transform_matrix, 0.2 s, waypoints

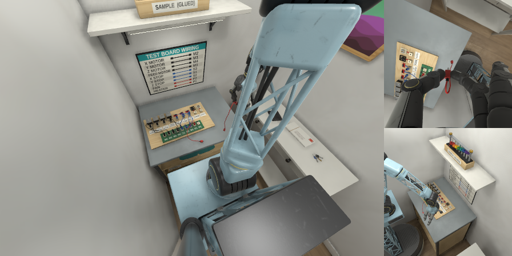R 423 -289 325, 4 2 -100, -94 -32 -4, 10, tips 0 -18 176, 30 107 171, 0 15 178, -30 94 177. Base. Camera 4 178 900, 50 -20 -84, -37 -93 0
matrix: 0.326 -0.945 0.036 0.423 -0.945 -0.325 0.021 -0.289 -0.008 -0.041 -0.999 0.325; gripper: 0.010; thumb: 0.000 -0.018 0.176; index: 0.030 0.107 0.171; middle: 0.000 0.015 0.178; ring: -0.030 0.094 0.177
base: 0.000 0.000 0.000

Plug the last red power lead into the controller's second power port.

matrix: 0.315 -0.948 0.034 0.412 -0.949 -0.315 0.012 -0.264 0.000 -0.036 -0.999 0.315; gripper: 0.000; thumb: 0.000 -0.012 0.173; middle: 0.000 0.001 0.172
